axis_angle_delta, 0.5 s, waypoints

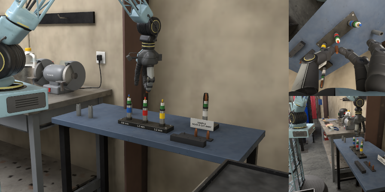R 654 -154 201, 4 7 -100, 48 87 8, 8, tips 0 -17 176, 30 94 177, 0 14 177, -30 95 176. Camera -339 -1161 449, 68 70 -20, 72 -69 0

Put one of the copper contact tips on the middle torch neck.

position: -0.2 1.2 -1.3; rotation: 0.38 0.26 0.89 0.4; gripper: 0.0; thumb: 0.0 0.8 -0.3; index: 0.0 0.0 0.0; middle: 0.0 -1.1 -0.4; ring: 0.0 0.0 0.0
